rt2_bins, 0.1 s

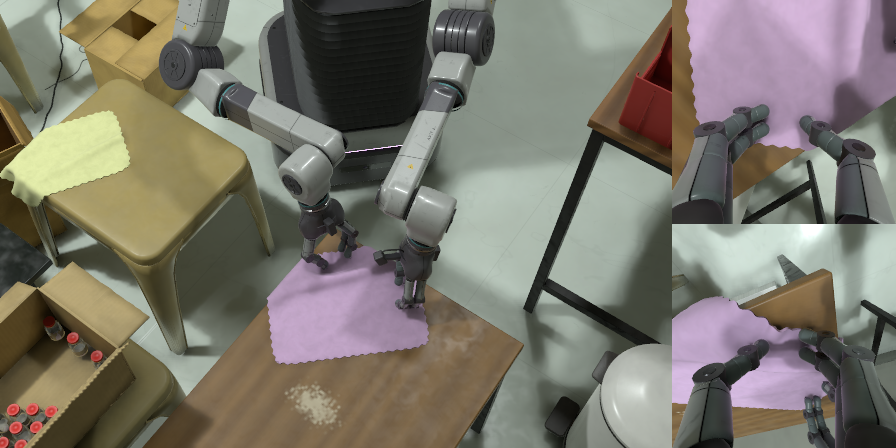R 717 -153 469, 20 19 -96, -45 89 8, 32, tips 0 -25 145, 12 24 147, -12 24 147. L 816 -33 470, 9 -18 -98, -100 -4 -9, 33, tips 0 26 146, 12 -24 147, -12 -24 147. Camera 1572 -267 1925, -54 7 -84, 15 99 -1

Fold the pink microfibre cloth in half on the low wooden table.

0 129 126 133 128 128 132 185 128 128 128 128 128 128 128 128 128 128 128 128 128 128 128 183 128 128 128 128 128 128 128 128 128
